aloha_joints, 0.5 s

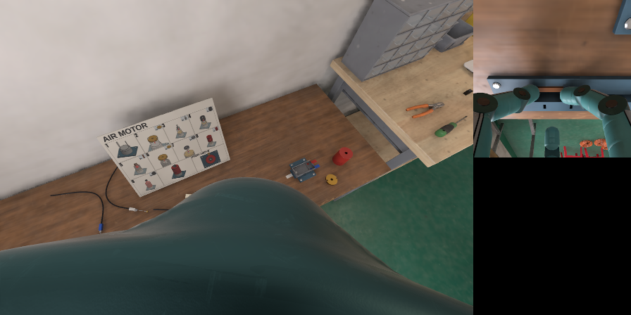R joints -105 33 47 8 -47 -167, -106 483 27, -26 -17 -95, 8 -99 15, 44, tips 0 -25 153, 17 10 153, -39 23 153. Torso joints 727. Base. Camera 91 9 840, 44 6 -90, 14 -99 0
[-1.834, 0.582, 0.822, 0.146, -0.823, -2.906, 0.30, 0.000, -0.025, 0.153, 0.017, 0.010, 0.153, -0.039, 0.023, 0.153, 0.727, 0.000, 0.000, 0.000]

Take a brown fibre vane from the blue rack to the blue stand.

[-1.834, 0.578, 0.841, 0.144, -0.841, -2.903, 0.29, 0.000, -0.024, 0.154, 0.016, 0.010, 0.153, -0.040, 0.023, 0.153, 0.727, 0.000, 0.000, 0.000]
